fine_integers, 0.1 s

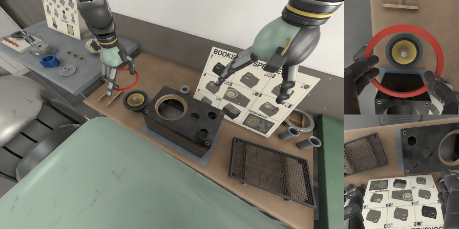R 411 -14 353, 0 0 -100, 0 100 0, 126, tips 0 -75 145, 23 74 147, 0 74 147, -23 74 147. L 352 423 219, 0 1 -100, 100 1 0, 78, tips 0 49 145, 23 -47 147, 0 -47 147, -23 -103 129. Base. Camera 112 38 587, 45 27 -85, 52 -85 0
41084,-1369,35322,3,-31395,44,12610,0,-7531,14509,2303,7363,14674,0,7363,14674,-2303,7363,14674,35212,42264,21947,-22065,-22325,-112,7757,0,4851,14496,2303,-4708,14665,0,-4676,14663,-2303,-10253,12922,0,0,0

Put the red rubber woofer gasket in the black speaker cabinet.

41063,-1389,35333,2,-31394,43,12610,0,-7528,14510,2303,7360,14675,0,7360,14675,-2303,7360,14675,35514,38497,22010,-22112,-22346,-63,9840,0,5846,14396,2303,-5034,14664,0,-5773,14563,-2303,-10290,12945,1,14,3
